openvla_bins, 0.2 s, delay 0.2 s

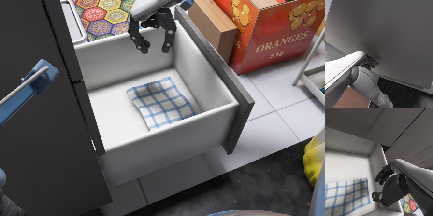R -21 -182 842, 9 62 78, -96 -14 22, 38, tips 21 37 177, 33 96 178, 9 96 178, -14 57 94, -30 56 85. L -250 125 378, -2 60 80, 93 31 -21, 136, tips 21 16 175, 30 -149 177, 6 -149 178, -18 -150 173, -40 -147 146. Camera 911, 2 -60 -80

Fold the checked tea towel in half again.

129 132 133 129 136 141 100 128 124 128 128 131 128 128 131 128 128 128 128 128 128 128 128 128 128 128 128 128 255 128 128 128 128 128 128 128 128 128 128 128 128 128 128 128
